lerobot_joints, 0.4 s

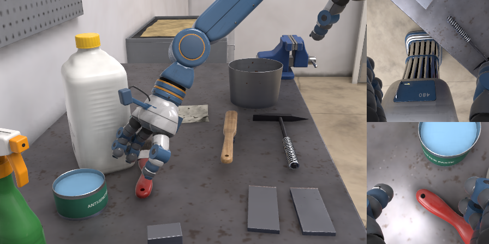R joints 6 75 -21 48 28 20 64, 752 -282 74, 60 4 -80, -10 -99 -12, 80, tips 0 -52 116, 15 50 117, -15 50 117. L joints -50 44 -23 92 -1 58 122, 442 -71 279, 0 0 -100, 0 -100 0, 115, tips 0 72 116, 15 -71 117, -15 -71 117. Torso joints 330. Camera 1050 250 408, -55 -73 -40, -79 62 -3
{"right_j1.pos": 5.7, "right_j2.pos": 74.7, "right_j3.pos": -21.5, "right_j4.pos": 48.5, "right_j5.pos": 28.3, "right_j6.pos": 20.0, "right_j7.pos": 63.9, "right_grip.pos": 70, "right_thumb_x.pos": 0.0, "right_thumb_y.pos": -51.9, "right_thumb_z.pos": 115.7, "right_index_x.pos": 15.4, "right_index_y.pos": 50.4, "right_index_z.pos": 117.1, "right_middle_x.pos": -15.3, "right_middle_y.pos": 50.4, "right_middle_z.pos": 117.3, "left_j1.pos": -49.9, "left_j2.pos": 43.8, "left_j3.pos": -23.5, "left_j4.pos": 91.8, "left_j5.pos": -1.3, "left_j6.pos": 57.5, "left_j7.pos": 121.8, "left_grip.pos": 100, "left_thumb_x.pos": 0.0, "left_thumb_y.pos": 72.0, "left_thumb_z.pos": 115.6, "left_index_x.pos": 15.2, "left_index_y.pos": -70.6, "left_index_z.pos": 117.3, "left_middle_x.pos": -15.2, "left_middle_y.pos": -70.6, "left_middle_z.pos": 117.3, "t1.pos": 330.0}

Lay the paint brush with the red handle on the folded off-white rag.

{"right_j1.pos": 6.6, "right_j2.pos": 77.3, "right_j3.pos": -21.5, "right_j4.pos": 45.8, "right_j5.pos": 28.3, "right_j6.pos": 20.1, "right_j7.pos": 63.9, "right_grip.pos": 70, "right_thumb_x.pos": 0.0, "right_thumb_y.pos": -51.6, "right_thumb_z.pos": 116.1, "right_index_x.pos": 15.3, "right_index_y.pos": 50.7, "right_index_z.pos": 117.5, "right_middle_x.pos": -15.3, "right_middle_y.pos": 50.8, "right_middle_z.pos": 117.7, "left_j1.pos": -49.9, "left_j2.pos": 43.8, "left_j3.pos": -23.5, "left_j4.pos": 91.7, "left_j5.pos": -1.3, "left_j6.pos": 57.5, "left_j7.pos": 121.8, "left_grip.pos": 100, "left_thumb_x.pos": 0.0, "left_thumb_y.pos": 72.0, "left_thumb_z.pos": 115.6, "left_index_x.pos": 15.2, "left_index_y.pos": -70.6, "left_index_z.pos": 117.3, "left_middle_x.pos": -15.2, "left_middle_y.pos": -70.6, "left_middle_z.pos": 117.3, "t1.pos": 330.0}
